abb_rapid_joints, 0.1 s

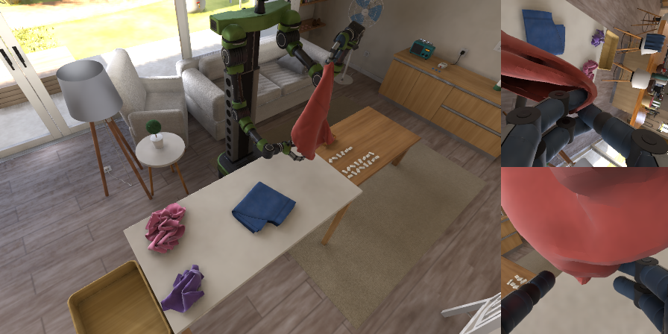R joints 6 8 77 87 -86 10, 630 -69 935, 74 64 -21, 62 -77 -15, 53, tips 0 -36 145, 12 34 146, -12 34 146. L joints -3 66 101 77 -87 167, 596 -14 1523, 14 -75 -64, 11 -63 77, 0, tips 0 2 144, 12 -5 148, -12 3 144. Torso joints 657. Base. Camera 1319 -1135 2140, -49 45 -75, 62 78 5
T_ROB_R: MoveAbsJ [6.0,7.9,77.4,86.7,-85.9,9.7], vmax, fine, tool0;
T_ROB_R: g_MoveTo 53.0;
T_ROB_R: Set_thumb [0.0,-36.0,145.4];
T_ROB_R: Set_index [11.5,34.0,146.4];
T_ROB_R: Set_middle [-11.5,34.0,146.4];
T_ROB_L: MoveAbsJ [-2.7,66.4,100.6,77.4,-87.1,167.1], vmax, fine, tool0;
T_ROB_L: g_MoveTo 0.0;
T_ROB_L: Set_thumb [0.0,2.4,144.1];
T_ROB_L: Set_index [11.5,-5.3,148.0];
T_ROB_L: Set_middle [-11.5,3.3,143.7];
Set_torso [656.6];
Set_base [0.0,0.0,0.0];

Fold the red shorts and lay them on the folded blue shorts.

T_ROB_R: g_MoveTo 44.2;
T_ROB_R: Set_thumb [0.0,-31.1,145.4];
T_ROB_R: Set_index [11.5,29.0,146.4];
T_ROB_R: Set_middle [-11.5,29.0,146.4];
T_ROB_L: MoveAbsJ [-2.6,66.5,100.7,77.5,-87.1,167.1], vmax, fine, tool0;
T_ROB_L: g_MoveTo 0.3;
T_ROB_L: Set_thumb [0.0,-26.9,123.1];
T_ROB_L: Set_index [11.5,24.6,130.2];
T_ROB_L: Set_middle [-11.5,22.4,131.8];
